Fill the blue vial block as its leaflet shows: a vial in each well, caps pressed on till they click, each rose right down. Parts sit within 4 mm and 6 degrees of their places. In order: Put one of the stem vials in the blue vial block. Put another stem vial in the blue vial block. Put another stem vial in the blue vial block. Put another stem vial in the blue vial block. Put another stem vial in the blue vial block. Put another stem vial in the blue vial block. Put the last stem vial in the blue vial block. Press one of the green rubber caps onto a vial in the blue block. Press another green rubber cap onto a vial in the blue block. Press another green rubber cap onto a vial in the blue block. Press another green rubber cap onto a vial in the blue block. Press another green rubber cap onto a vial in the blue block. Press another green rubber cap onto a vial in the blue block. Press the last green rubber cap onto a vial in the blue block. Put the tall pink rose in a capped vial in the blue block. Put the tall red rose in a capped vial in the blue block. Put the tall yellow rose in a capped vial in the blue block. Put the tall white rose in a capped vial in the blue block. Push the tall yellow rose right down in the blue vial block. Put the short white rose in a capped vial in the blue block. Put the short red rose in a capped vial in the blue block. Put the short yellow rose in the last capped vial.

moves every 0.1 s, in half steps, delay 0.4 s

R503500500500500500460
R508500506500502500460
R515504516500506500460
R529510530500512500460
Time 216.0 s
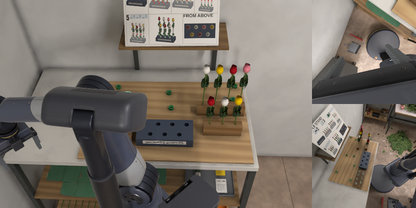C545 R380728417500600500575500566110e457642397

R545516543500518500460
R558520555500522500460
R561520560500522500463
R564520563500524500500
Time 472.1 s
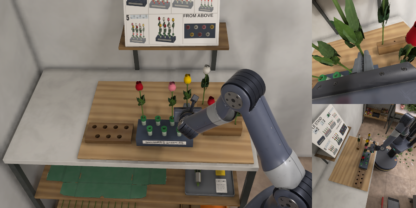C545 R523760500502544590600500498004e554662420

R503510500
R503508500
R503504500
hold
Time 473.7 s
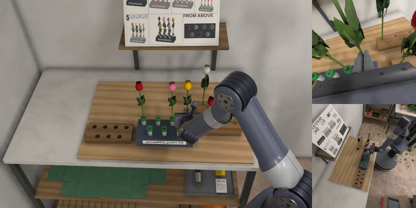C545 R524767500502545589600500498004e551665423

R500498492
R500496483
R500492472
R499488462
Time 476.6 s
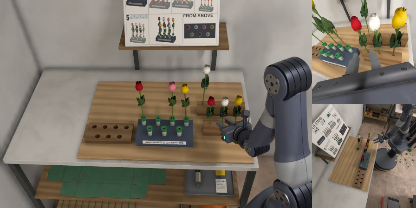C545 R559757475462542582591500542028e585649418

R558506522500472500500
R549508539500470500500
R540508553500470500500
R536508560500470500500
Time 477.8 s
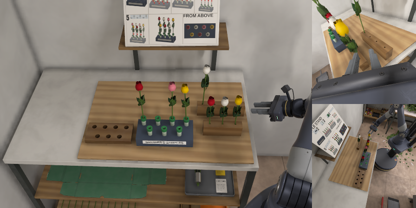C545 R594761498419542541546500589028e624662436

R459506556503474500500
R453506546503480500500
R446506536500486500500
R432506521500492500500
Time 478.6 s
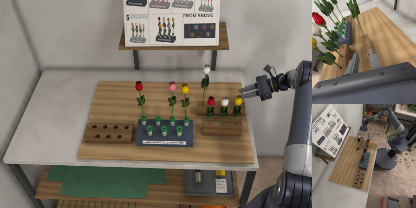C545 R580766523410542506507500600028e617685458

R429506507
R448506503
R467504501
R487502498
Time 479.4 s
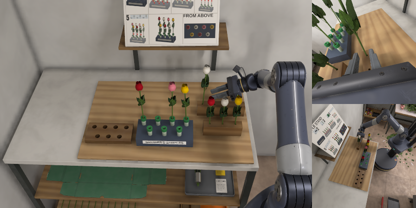C545 R552769525410542505506500600028e603686460

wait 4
R494498497
R487498498
R477498500
R472500500
R468500498
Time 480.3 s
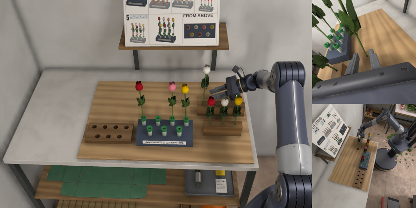C545 R552769525410542506506500600028e602686460

R469498499
R477498500
R484498498
R493498498
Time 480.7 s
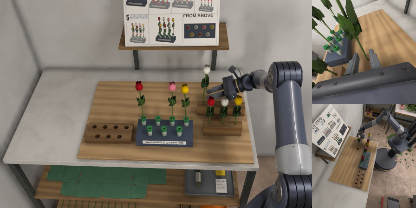C545 R547769525410542505506500600028e600686460

hold
hold
R501498499501500501472
hold
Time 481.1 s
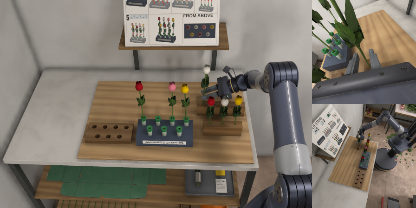C545 R542769525410542505506500600028e597686461

hold
hold
hold
hold
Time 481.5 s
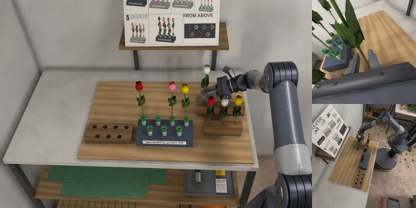C545 R542769525409542506506500600020e597686461

hold
hold
hold
R500488497
R500474497
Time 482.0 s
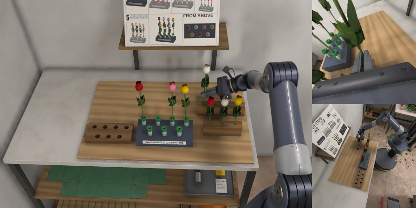C545 R542769525409542506506500600004e597686461

R501452496
R503436494
R503426494
R506428497
R520436498
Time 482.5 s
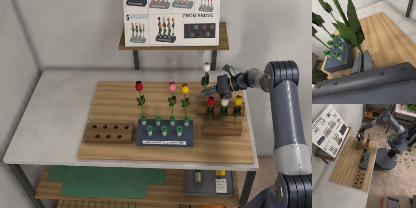C545 R542765525409542506506500600004e597685460

R537448495
R554466492500500500500
R567478491
R574486493500502500500
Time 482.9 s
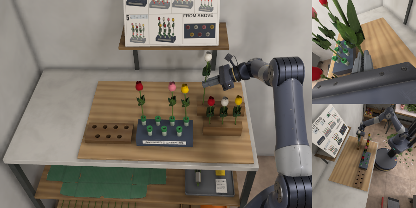C545 R543750525409542506506500600004e597676454

R577488493
R577488493500502500500
R578488494
R578486491500502500500
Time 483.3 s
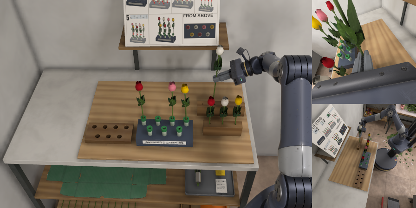C545 R555744524409542506507500600004e603672451

R572488486500504500500
R563488476500510500500
R550492463500516500500
R539498448500520500500
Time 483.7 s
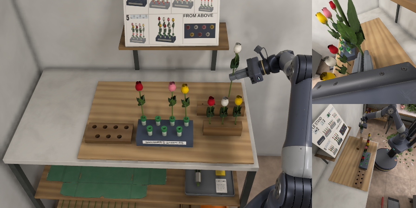C545 R573741523410542508508500600004e611671449

R532500438500524500500
R529500433499528499500
R528498434499528499500
R518498435500526500500
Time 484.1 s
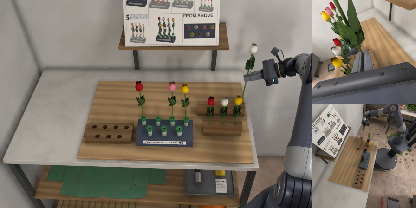C545 R586739517411542516518500598004e618667443

R505498436500526500500
R488498439499530499500
R477496442499530499500
R471496442500530500500
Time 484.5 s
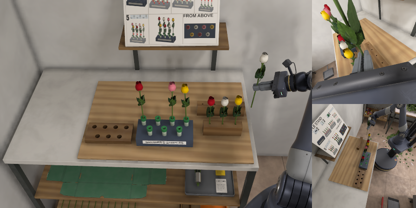C545 R593739503416542535538500592004e619656430

R470498443500530500500
R468498444500528500500
R467496449500528500500
R460496455500528500500
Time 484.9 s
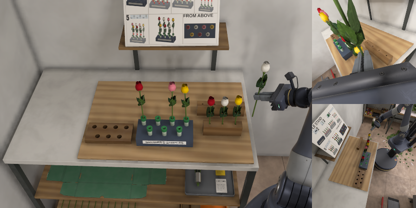C545 R590739490426542552558500582004e614647415

R450496468500524500500
R439498486500518500500
R432498499500516500500
R428498503500516500500
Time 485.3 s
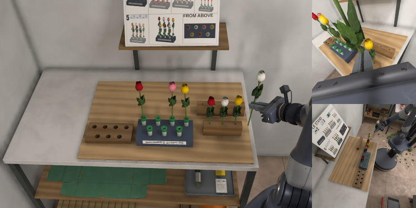C545 R583738478440542568575500566004e606642400

R429498502500516500500
R429498504500516500500
R432496504501514501500
R433496503501514501500
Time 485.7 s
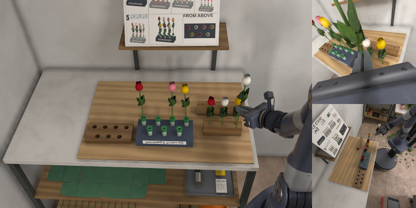C545 R569738475451542576584500555004e599640390

R432496504500516500500
R429498504499516501500
R426502504499516501500
R426500504500516500500
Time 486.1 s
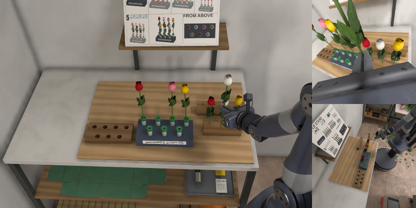C545 R554738475460542581589499545004e596640389

R429498504500516500500
R428496503501516501500
R428494503501516501500
R429496507500516500500
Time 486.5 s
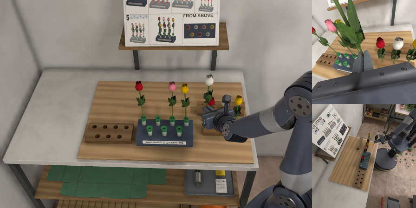C545 R535738476471542586595500532004e585642394

R428498509499516501500
R429498513499516501500
R430498517500514500500
R432500524500512500500
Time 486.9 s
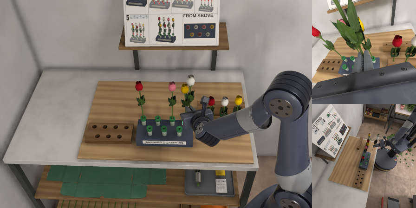C545 R521737476480542589598500522004e576644397

R434498527500512500500
R443498533500512500500
R453500540501510501500
R471502553
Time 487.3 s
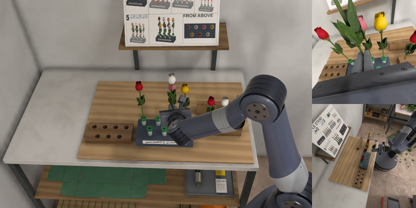C545 R503737480492543590600500509004e560651401

R486504566499502501500
R497510569
R503518558
R505522537
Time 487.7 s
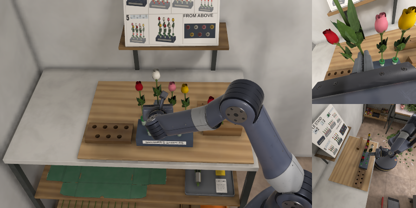C545 R492737487498542591600500502004e552656404

R504522516500500500500
R503516503
hold
hold
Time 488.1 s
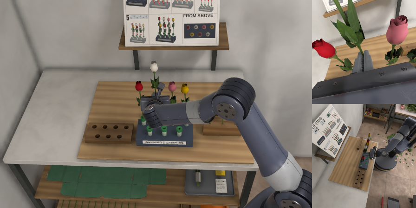C545 R491741501499543590600500501004e548663413

hold
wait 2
R504498499
hold
hold
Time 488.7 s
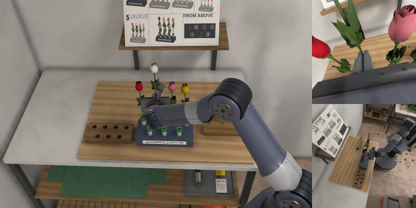C545 R491743502499543590600500501004e547664414

R503498500
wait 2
R503502500
R503508497
R503510497
R503508500
R503510500
R503512500
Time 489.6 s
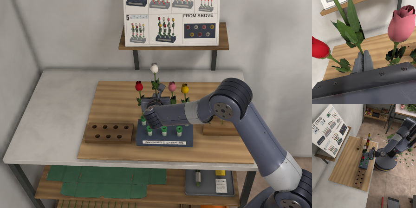C545 R491744502499543590600500501004e547664414

R501512499
R501512499
R503508497
hold
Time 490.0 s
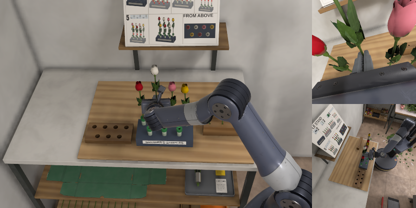C545 R492746502499543590600500501004e546665415

R503500500
hold
R503498500
hold
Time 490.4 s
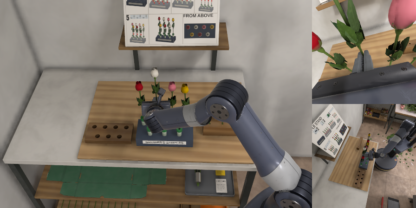C545 R491749501499543590600500501004e545666415

R503502500
R503512500
R501522499
R501528499
R501532499
R501532499
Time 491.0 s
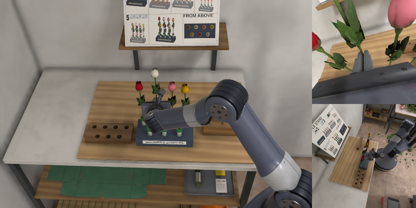C545 R492749501499543590600500501004e544666416

R501530499
R503528500
R503522500
R504520499
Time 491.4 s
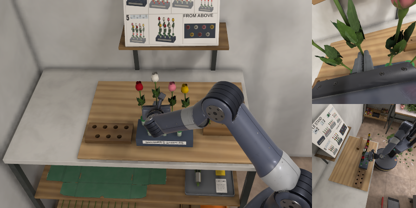C545 R491756501499543590600500501004e542670417

R504516499
R501512499
R500510500
R501508499
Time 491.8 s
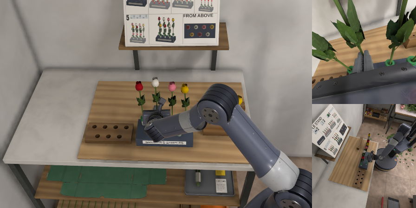C545 R491762501499543590600500501004e539673419

R503504500
hold
hold
hold
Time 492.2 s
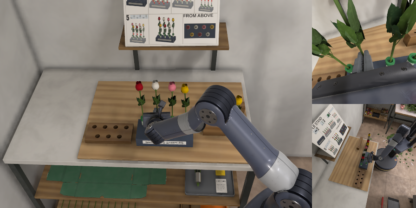C545 R491765501499543590600500501004e538675420

R503502500
R503500500
R504498499
hold
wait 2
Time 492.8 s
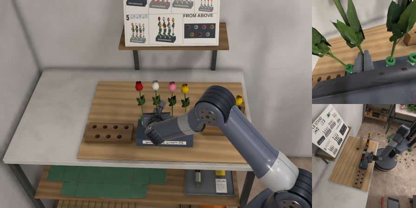C545 R491766501499543590600500501004e538675420

hold
hold
R503500500499500499524
hold
hold
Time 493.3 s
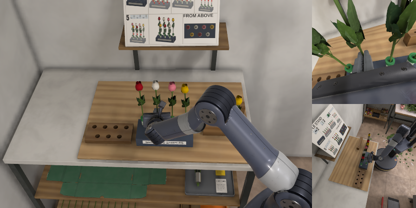C545 R491765501499543590600500501004e538675420

hold
hold
hold
hold
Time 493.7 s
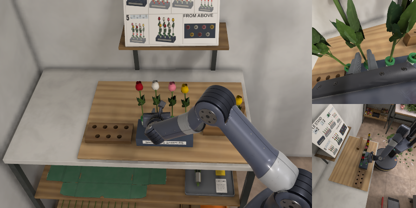C545 R491766501499544590600499501022e538675420

hold
R501496496
R502496490
R503496480
R503494469
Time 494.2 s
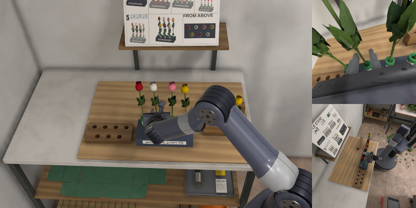C545 R491766501499544590600499501028e538675420

R501492460
R502492459
R502494465
R502496476
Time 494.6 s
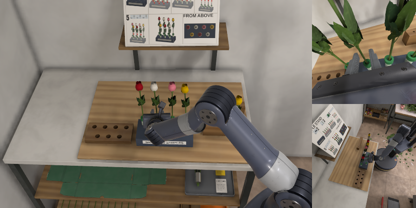C545 R492765499499544590600499501028e538674418

R502496484
hold
hold
hold
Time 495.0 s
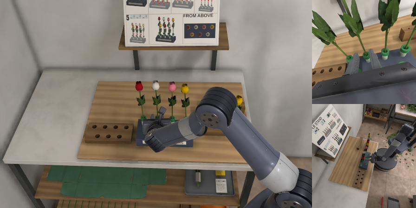C545 R492764490499544590600499501028e538671413

hold
hold
hold
hold
